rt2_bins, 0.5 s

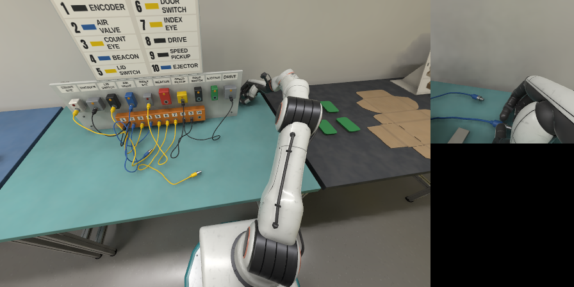R 825 -111 859, 0 63 -77, 100 4 3, 0, tips 25 50 155, 26 79 156, 10 63 95, -14 58 85, -30 58 77. Base. Head -8 49. Camera 20 145 1410, 65 -9 -75, -14 -99 0

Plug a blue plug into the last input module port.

0 108 92 127 127 128 108 255 127 128 127 128 128 128 128 128 128 128 129 127 128 128 128 128 128 128 128 128
